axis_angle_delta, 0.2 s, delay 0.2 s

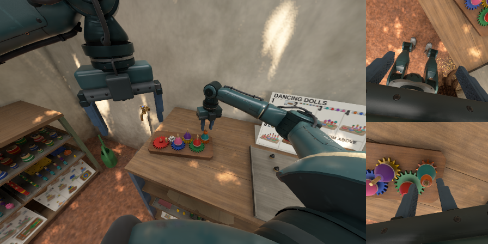R 506 -334 129, 0 0 -100, -19 -98 0, 34. L 352 -14 377, 0 0 -100, 0 -100 0, 110. Base. Camera 109 -33 549, 72 -30 -62, -39 -92 0

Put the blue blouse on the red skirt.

right position: -2.5 -2.0 1.9; rotation: -0.20 0.10 -0.98 0.2
left position: 0.0 0.0 0.0
